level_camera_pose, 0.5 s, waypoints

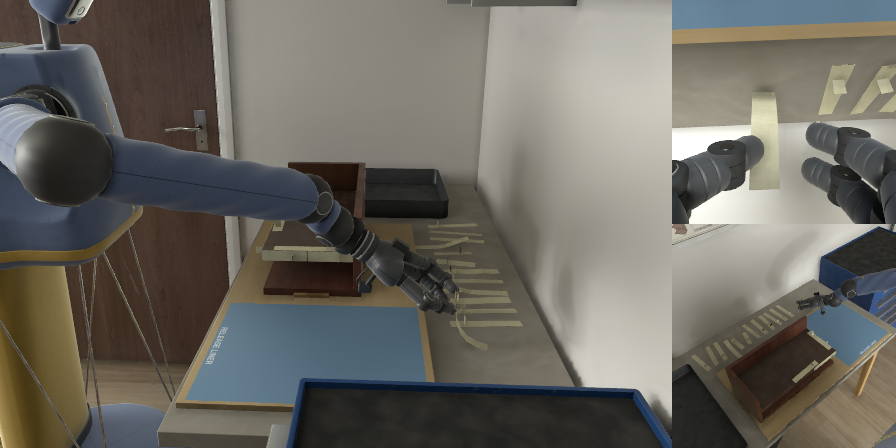R 211 556 1099, 83 56 -3, 10 -10 99, 31, tips 0 -27 177, 15 26 178, -15 25 178. Base. Camera 649, 0 34 94, 100 0 0
R553639525583556497510490599031t500500500i500500500m500500500 B500500500

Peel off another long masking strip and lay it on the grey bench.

R563630524582557497509492599028t500501500i500498500m500499499
